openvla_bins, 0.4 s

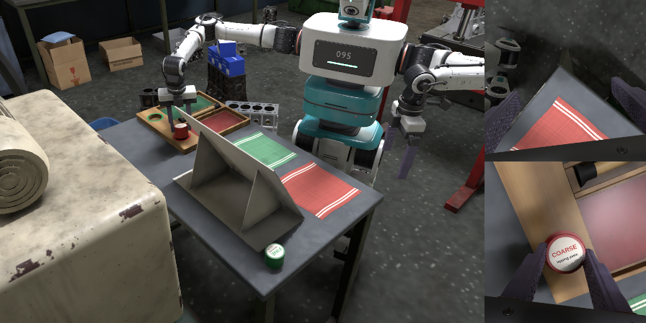R -231 -129 1422, -2 72 69, 98 -13 17, 51. L 452 -4 1120, 0 80 60, 0 60 -80, 128. Base. Camera 816, 0 -80 -60

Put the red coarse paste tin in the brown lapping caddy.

128 132 129 138 127 132 76 128 128 128 128 128 128 255 128 128 128
